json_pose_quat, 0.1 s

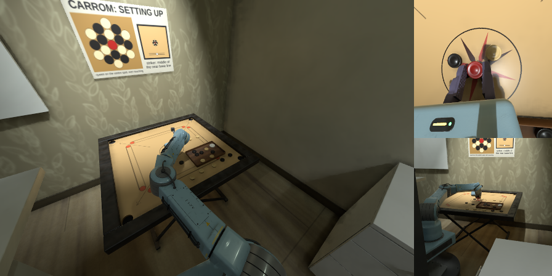R 842 92 535, 65 24 -72, 35 -94 0, 30. Base. Camera 22 152 1132, 77 -30 -56, -36 -93 0
{"arm": {"position": [0.842, 0.092, 0.535], "rotation": [0.065, -0.912, -0.165, -0.369], "gripper": 0.030}, "base": [0.000, 0.000, 0.000]}

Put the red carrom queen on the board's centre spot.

{"arm": {"position": [0.842, 0.091, 0.531], "rotation": [0.065, -0.912, -0.166, -0.369], "gripper": 0.023}}
